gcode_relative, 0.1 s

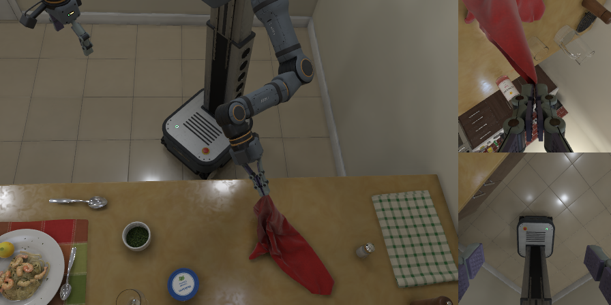R 607 27 502, 0 0 -100, 0 -100 0, 106. L 504 631 307, 21 79 -58, -58 58 58, 2. Camera 918 759 1295, -39 -24 -89, -66 75 8

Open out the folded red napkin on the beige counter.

T1 G91 G1 X0.0 Y0.0 Z0.0 A0.0 B0.0 C0.0 S106.0
T2 G91 G1 X0.0 Y-9.3 Z-10.6 A-0.1 B0.5 C-0.5 S1.6
